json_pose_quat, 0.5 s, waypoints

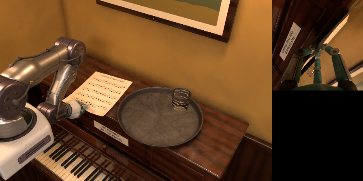R 382 54 1131, 82 13 -56, 55 11 83, 2, tips 0 -7 123, 7 4 123, -7 4 123. Camera -166 -610 1892, 63 46 -63, 59 -81 1
{"arm": {"position": [0.382, 0.054, 1.131], "rotation": [0.309, 0.565, 0.677, 0.357], "gripper": 0.002, "thumb": [0.000, -0.007, 0.123], "index": [0.007, 0.004, 0.123], "middle": [-0.007, 0.004, 0.123]}}

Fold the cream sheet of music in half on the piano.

{"arm": {"position": [0.426, 0.061, 1.190], "rotation": [0.213, 0.607, 0.726, 0.243], "gripper": 0.000, "thumb": [0.000, -0.004, 0.121], "index": [0.007, 0.004, 0.124]}}
